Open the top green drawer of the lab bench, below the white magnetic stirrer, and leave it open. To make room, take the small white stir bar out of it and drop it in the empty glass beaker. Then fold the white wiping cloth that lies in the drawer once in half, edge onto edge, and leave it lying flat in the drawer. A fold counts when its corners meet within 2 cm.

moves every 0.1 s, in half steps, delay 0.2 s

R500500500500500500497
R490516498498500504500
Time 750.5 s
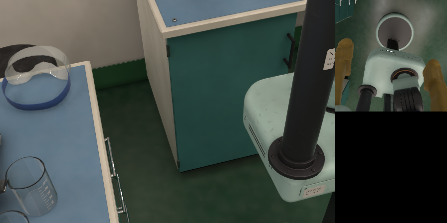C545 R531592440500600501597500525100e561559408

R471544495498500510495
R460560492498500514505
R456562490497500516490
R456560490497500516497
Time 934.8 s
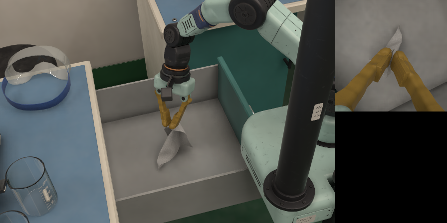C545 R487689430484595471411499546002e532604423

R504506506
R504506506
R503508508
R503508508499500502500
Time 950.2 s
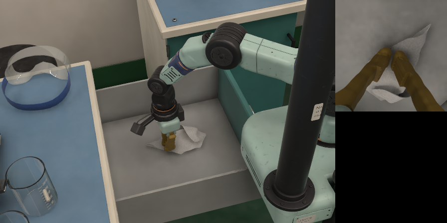C545 R485717437499600500464500593003e520625420

R500504500
R498504499
R500504500
R502504501
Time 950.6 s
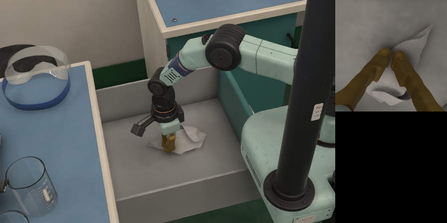C545 R485718437499600500464500593003e520626420

R502504501
R500504500
R500500500
hold
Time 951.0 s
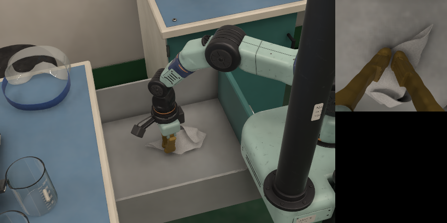C545 R485719437499600500464500593003e520626421

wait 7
R501502498
R503502495
R503502493
R504502491
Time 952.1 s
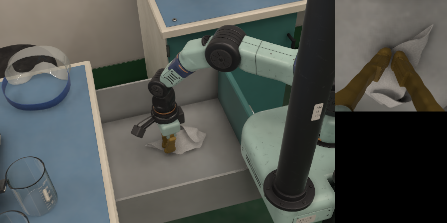C545 R485719437499600500464500593003e520626420

R504502491
R503502488
R504502486
R504502486
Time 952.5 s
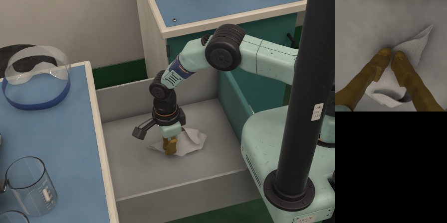C545 R485719435499600500464500593003e520625420

R506502487
R507502486
R505502485
R505502485
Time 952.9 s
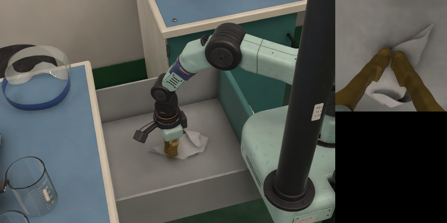C545 R486719432499600500464500593003e519623418

R504502486
R506502487
R504502486
R505502485
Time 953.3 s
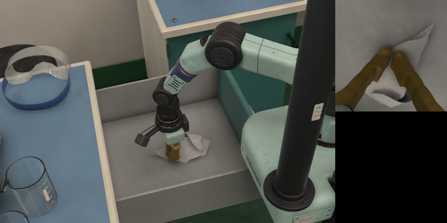C545 R487719429499600500464500593003e519622417

R505502485
R507502486
R506502487
R506502487
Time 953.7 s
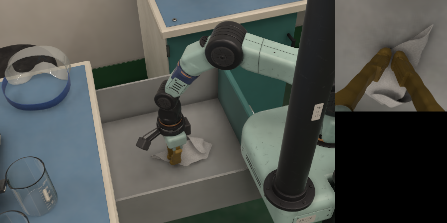C545 R488719427499600500464500593003e519621415

R505502485
R505502485
R502502490
R502502496
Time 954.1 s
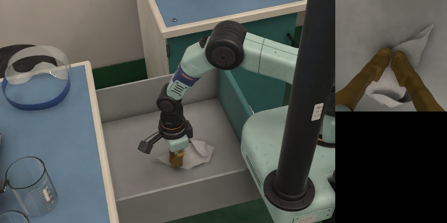C545 R489719424499600500464500593003e519619414

hold
hold
R501502498
R502502492
R502502487
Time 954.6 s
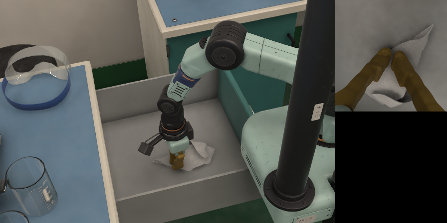C545 R490719423499600500464500593003e519619413

R500502487
R500502487
R501502485
R502502486
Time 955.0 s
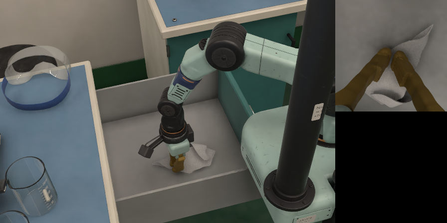C545 R490719421499600500464500593003e519619412

R502502486
R502502486
R500502487
R500502487
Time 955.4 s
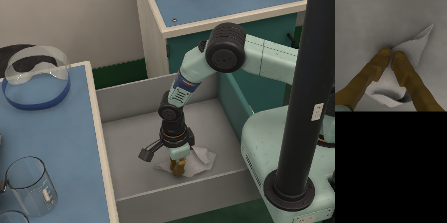C545 R490719418499600500464500593003e519618410

R501502485
R501502485
R502502487
R502502487
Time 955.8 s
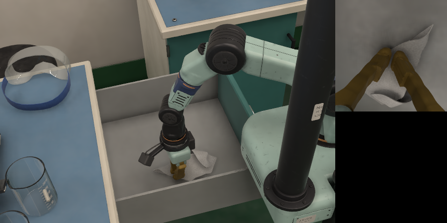C545 R490719415499600500464500593003e518618409

R501502485
R502502487
R501502494
hold
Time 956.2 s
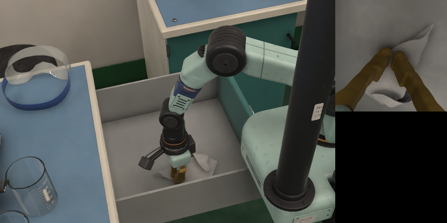C545 R490719412499600500464500593003e518617407

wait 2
R498490499
R498478499498498499500
R499472502
R501472503501502498507
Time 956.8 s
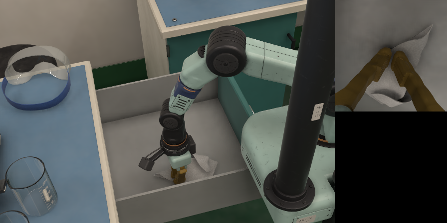C545 R490718411499600500464500593003e518617406

R504474506501504498500
R506476512500506500514
R509478518500510500500
R513478519500510500512
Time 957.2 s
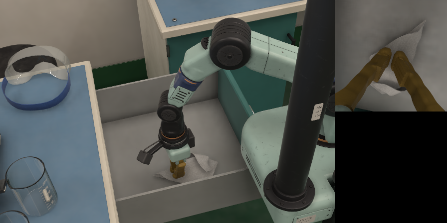C545 R490712412500600500465500594003e520612406

R514478518500510500500
R514480518500510500507
R514482518501512498500
R513482519501512498505
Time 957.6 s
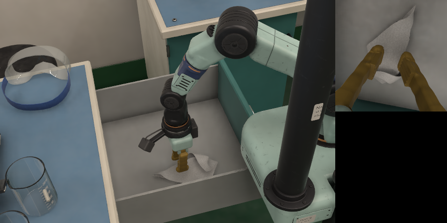C545 R493707416499600499471500596023e523608409

R510484520500512500500
R509486522500512500505
R509488524500512500500
R508490526501512498504
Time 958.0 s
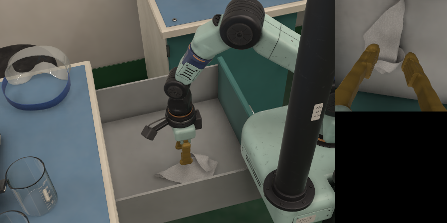C545 R495704420499600499480500598035e525605411

R508490526501512498500
R506490525500512500500
R504492515500508500500
hold
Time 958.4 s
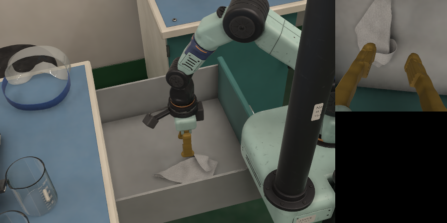C545 R497701425500600499488501599044e527603413

hold
hold
R502502501
R504506500
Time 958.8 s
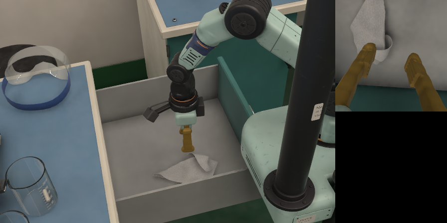C545 R497700427500600499492501600044e528603414

R506510501
R506512501
R504510500
R504510500
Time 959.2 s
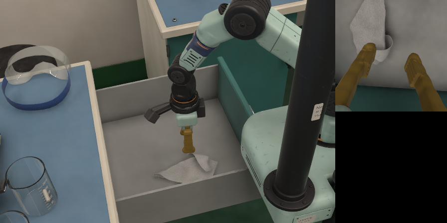C545 R498701427500600499492501600044e528603415

R507510499502502501500
R507510499
R504510500
R506510501
